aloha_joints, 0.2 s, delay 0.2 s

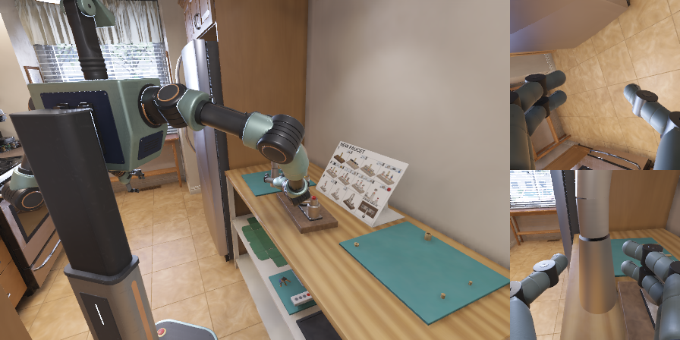R joints -51 74 91 36 53 111, 420 -453 1078, 86 50 -6, 50 -86 2, 56, tips 0 -37 145, 12 36 146, -12 36 146. L joints -27 21 124 8 -54 20, 433 302 968, 67 2 -74, -74 -8 -67, 60, tips 0 39 145, 12 -38 146, -12 -38 146. Torso joints 872. Base. Camera -566 -646 1498, 89 26 -37, 26 -96 -5
[-0.466, 0.368, 2.164, 0.137, -0.950, 0.348, 0.47, 0.000, 0.039, 0.145, 0.012, -0.038, 0.146, -0.012, -0.038, 0.146, -0.881, 1.293, 1.587, 0.625, 0.919, 1.944, 0.44, 0.000, -0.037, 0.145, 0.012, 0.036, 0.146, -0.012, 0.036, 0.146, 0.872, 0.000, 0.000, 0.000]

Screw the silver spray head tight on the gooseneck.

[-0.466, 0.369, 2.165, 0.138, -0.950, 0.349, 0.48, 0.000, 0.040, 0.145, 0.012, -0.038, 0.146, -0.012, -0.038, 0.146, -1.010, 1.271, 1.862, 1.307, 0.856, 1.296, 0.44, 0.000, -0.037, 0.145, 0.012, 0.036, 0.146, -0.012, 0.035, 0.146, 0.872, 0.000, 0.000, 0.000]
